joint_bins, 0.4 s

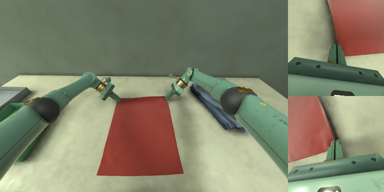R joints 86 17 -93 29 -81 93 -104, 629 -158 822, -14 57 -81, 96 -11 -25, 2. L joints 78 23 -74 35 151 -98 103, 612 169 823, -14 -72 -68, -96 26 -7, 2. Torso joints 271. Base. Head 0 46. Camera 175 0 1307, 70 0 -72, 0 -100 0

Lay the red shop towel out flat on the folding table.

128 127 128 127 128 129 127 60 129 128 128 128 128 128 129 61 128 128 128 128 128 128
